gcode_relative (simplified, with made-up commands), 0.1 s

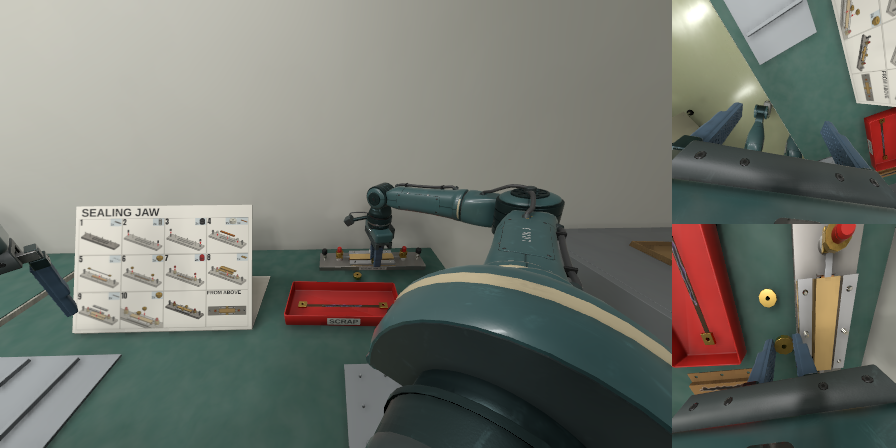R 343 -586 890, -1 0 -100, 73 -68 0, 25. L 479 44 1088, 0 0 -100, 0 -100 0, 110. Base. Head -51 28. Camera 86 -71 1310, 55 -69 -47, -78 -63 0

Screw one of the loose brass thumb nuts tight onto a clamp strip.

T1 G91 G1 X4.5 Y-6.3 Z2.3 A0.1 B0.0 C11.7 S18.9
